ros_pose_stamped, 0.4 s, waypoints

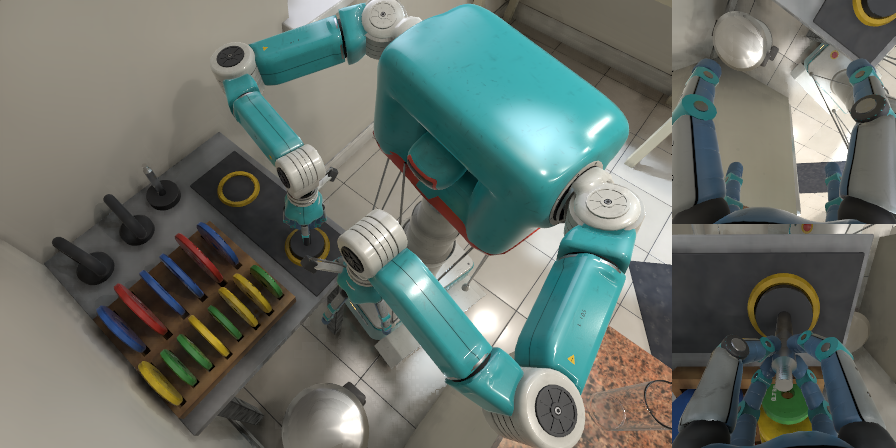R 373 -100 859, 0 0 -100, 53 85 0, 13, tips 0 -13 122, 13 0 123, 0 13 123, -13 0 123. L 400 126 975, 0 0 -100, 0 -100 0, 126, tips 0 73 123, 73 0 123, 0 -73 123, -73 0 123. Base. Camera 579 279 1670, -29 -37 -88, -82 58 2
right_pose: {position: {x: 0.3726, y: -0.1003, z: 0.8587}, orientation: {x: 0.275, y: 0.962, z: -0.001, w: 0.001}}
right_gripper: {position: 0.0128}
right_thumb: {thumb_x: 0.0000, thumb_y: -0.0129, thumb_z: 0.1224}
right_index: {index_x: 0.0131, index_y: 0.0000, index_z: 0.1232}
right_middle: {middle_x: 0.0000, middle_y: 0.0133, middle_z: 0.1227}
right_ring: {ring_x: -0.0132, ring_y: 0.0000, ring_z: 0.1226}
left_pose: {position: {x: 0.3998, y: 0.1259, z: 0.9751}, orientation: {x: -1.000, y: 0.000, z: 0.001, w: 0.000}}
left_gripper: {position: 0.1261}
left_thumb: {thumb_x: 0.0000, thumb_y: 0.0727, thumb_z: 0.1231}
left_index: {index_x: 0.0728, index_y: 0.0000, index_z: 0.1231}
left_middle: {middle_x: 0.0000, middle_y: -0.0728, middle_z: 0.1231}
left_ring: {ring_x: -0.0728, ring_y: 0.0000, ring_z: 0.1231}
base: {forward: 0.0000, left: 0.0000, turn_left: 0.000}

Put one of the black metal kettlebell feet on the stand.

right_pose: {position: {x: 0.3721, y: -0.0999, z: 0.8528}, orientation: {x: 0.274, y: 0.962, z: -0.001, w: 0.001}}
right_gripper: {position: 0.0134}
right_thumb: {thumb_x: 0.0000, thumb_y: -0.0141, thumb_z: 0.1225}
right_index: {index_x: 0.0143, index_y: 0.0000, index_z: 0.1233}
right_middle: {middle_x: 0.0000, middle_y: 0.0144, middle_z: 0.1227}
right_ring: {ring_x: -0.0143, ring_y: 0.0000, ring_z: 0.1227}
left_pose: {position: {x: 0.3998, y: 0.1260, z: 0.9748}, orientation: {x: -1.000, y: 0.000, z: 0.000, w: 0.000}}
